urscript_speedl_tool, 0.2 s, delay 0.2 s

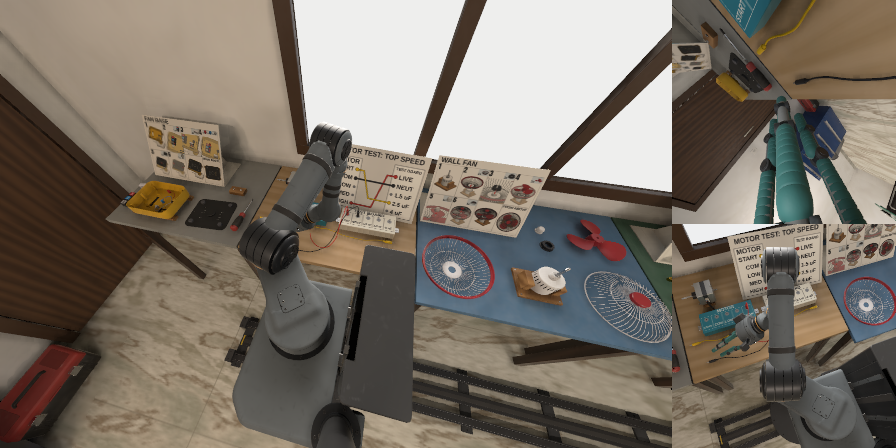R -261 746 525, -80 57 17, 57 82 -5, 33. Base. Head -77 54. Camera 854, 0 81 58, 100 0 0

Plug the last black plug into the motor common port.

speedl(in_tool([-0.008, 0.077, 0.134, 0.01, 0.02, 0.04]), a=5)
rq_move(189)
set_base([0.000, 0.000, 0.00])
set_head([0.00, 0.00])
